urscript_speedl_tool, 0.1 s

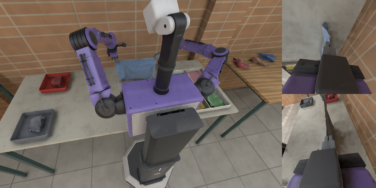R 147 614 943, -87 46 -18, -20 1 98, 2. L -174 625 873, 10 97 22, -19 -20 96, 2. Base. Camera 1667, 2 76 65, 100 -3 0

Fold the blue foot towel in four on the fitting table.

speedl(in_tool([-0.036, -0.129, 0.013, 0.00, 0.00, 0.00]), a=5) # right
rq_move(255) # right
speedl(in_tool([0.006, -0.125, 0.012, 0.08, 0.02, 0.00]), a=5) # left
rq_move(250) # left
set_base([0.000, 0.000, 0.00])
